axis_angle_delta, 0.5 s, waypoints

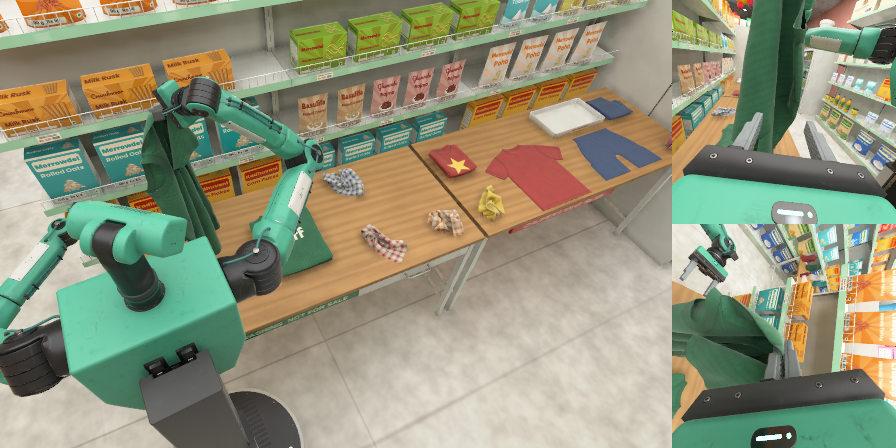R 543 -167 1643, 71 50 -50, 41 28 87, 3. L 556 8 1254, -29 -96 0, -96 29 0, 62. Base. Camera -511 -100 2359, 54 -33 -77, -48 -87 4

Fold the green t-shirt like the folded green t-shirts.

right position: 0.1 0.0 0.0; rotation: -0.14 -0.13 -0.98 0.2; gripper: 0.6
left position: -6.3 -3.4 -0.7; rotation: 0.00 -0.01 1.00 18.7
base: 0.0 0.0 0.0
